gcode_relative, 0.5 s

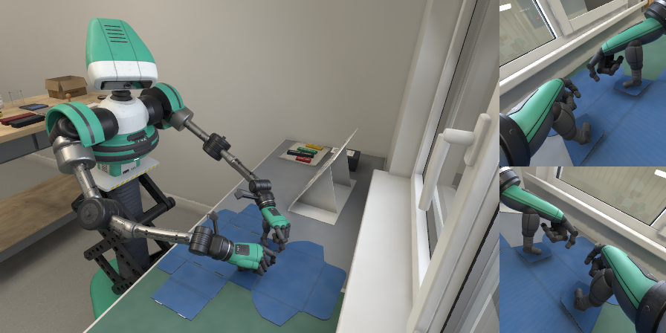R 709 -129 27, 18 38 -91, 86 39 34, 36, tips 13 12 112, 15 82 113, 6 43 74, -10 40 66, -21 39 59. L 709 -38 26, 18 -38 -91, -86 40 -33, 37, tips 12 -12 112, 15 -82 113, 6 -44 74, -10 -41 66, -21 -39 59. Base. Camera 1005 -782 710, -42 80 -44, 88 48 3

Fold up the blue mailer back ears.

T1 G91 G1 X-6.7 Y-42.9 Z55.4 A-12.1 B-0.2 C4.2 S36.4
T1 M100 (thumb) 1.0 0.5 -0.3
T2 G91 G1 X-6.6 Y44.5 Z56.0 A12.4 B-0.1 C-4.6 S36.8
T2 M100 (thumb) 1.9 -0.6 1.0
